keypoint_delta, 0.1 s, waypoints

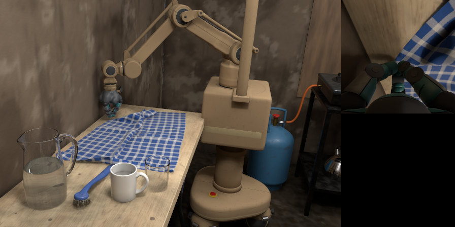R -268 554 1463, 0 100 0, 62 0 -78, 0, tips 0 -12 117, 8 5 119, -8 5 119. Camera 592, 1 35 94, 100 -4 0

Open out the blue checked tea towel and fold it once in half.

R501466501493499507505499492t500495502i506503503m494503503
